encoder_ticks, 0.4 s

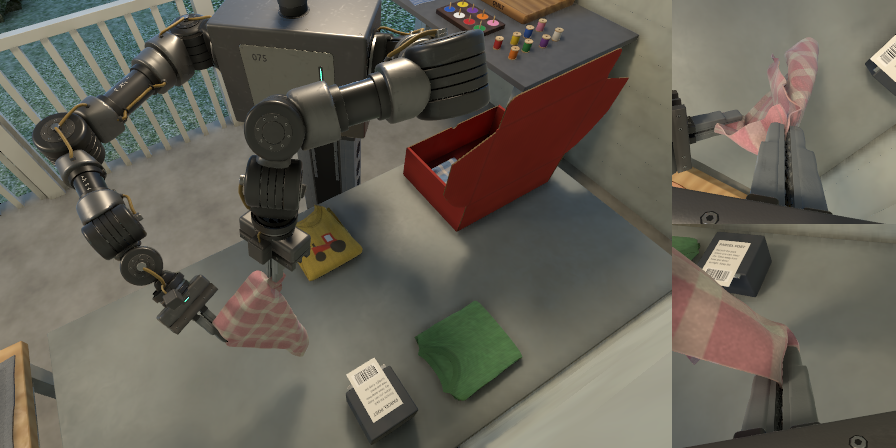R joints 87 22 -99 79 -31 10 80, 665 -2 1009, 25 71 -66, 95 -33 1, 2. L joints 123 16 -110 92 -69 23 146, 582 109 1168, 18 -12 -98, 37 93 -4, 2. Torso joints 781. Base. Camera 866 322 1777, -55 -18 -82, -25 97 -5
3038,2298,918,2945,1692,2158,2957,2,3446,2232,793,3093,1268,2306,3713,2,781,0,0,2048

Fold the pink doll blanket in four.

3096,2231,853,2788,1623,2374,2830,1,3443,2237,784,3143,1270,2271,3690,0,781,0,0,2048
